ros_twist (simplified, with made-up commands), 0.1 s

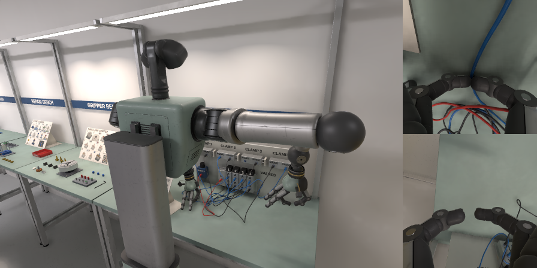R 252 -467 220, 7 3 -100, -35 94 0, 12, tips 0 -16 129, 23 102 129, 0 14 131, -23 103 129. L 369 80 -1, -8 -24 -97, 100 -6 -7, 0, tips 0 10 126, 23 -100 132, 0 -5 128, -23 -87 141. Base. Camera -587 -534 793, 83 47 -31, 48 -87 -5

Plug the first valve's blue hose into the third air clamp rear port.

right_twist: {linear: {x: 0.000, y: 0.000, z: 0.000}, angular: {x: 0.00, y: 0.00, z: 0.00}}
right_gripper: {position: 0.011}
right_thumb: {thumb_x: 0.000, thumb_y: 0.000, thumb_z: 0.000}
right_index: {index_x: 0.000, index_y: 0.000, index_z: 0.000}
right_middle: {middle_x: 0.000, middle_y: 0.000, middle_z: 0.000}
right_ring: {ring_x: 0.000, ring_y: 0.000, ring_z: 0.000}
left_twist: {linear: {x: 0.006, y: 0.024, z: 0.050}, angular: {x: 0.00, y: 0.17, z: 0.17}}
left_gripper: {position: 0.000}
left_thumb: {thumb_x: 0.000, thumb_y: 0.000, thumb_z: 0.000}
left_index: {index_x: 0.000, index_y: 0.011, index_z: 0.009}
left_middle: {middle_x: 0.000, middle_y: 0.000, middle_z: 0.000}
left_ring: {ring_x: 0.000, ring_y: 0.000, ring_z: 0.000}
cmd_vel: {linear: {x: 0.000, y: 0.000}, angular: {z: 0.00}}
